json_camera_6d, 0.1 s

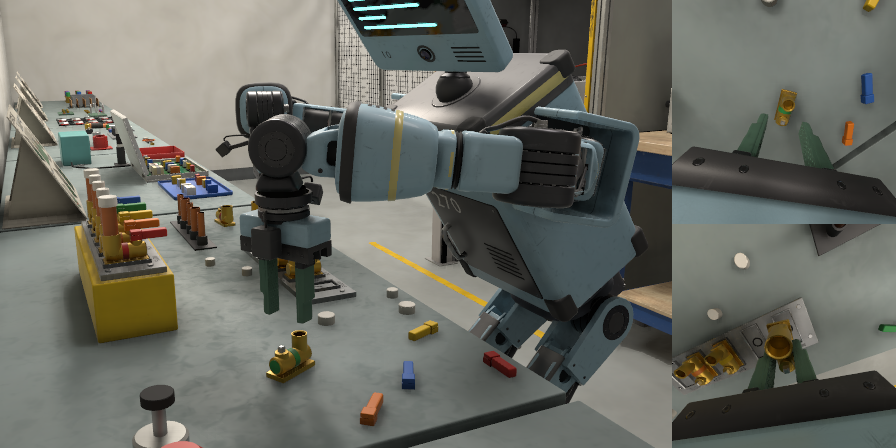R -134 -21 1373, 2 97 25, -22 -24 94, 23. L -62 107 871, 2 97 25, 81 13 -58, 44. Base. Camera 408, -1 -97 -25
{"right": {"position": [-0.134, -0.021, 1.373], "rotation": [-0.975, 0.071, -0.209, -0.220, -0.244, 0.945], "gripper": 0.023}, "left": {"position": [-0.062, 0.107, 0.871], "rotation": [0.592, -0.213, 0.778, 0.806, 0.134, -0.577], "gripper": 0.044}, "base": [0.000, 0.000, 0.000]}

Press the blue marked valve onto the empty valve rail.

{"right": {"position": [-0.134, -0.009, 1.386], "rotation": [-0.939, 0.101, -0.329, -0.343, -0.231, 0.910], "gripper": 0.000}, "left": {"position": [-0.062, 0.107, 0.871], "rotation": [0.592, -0.213, 0.778, 0.806, 0.133, -0.577], "gripper": 0.044}, "base": [0.000, 0.000, 0.000]}
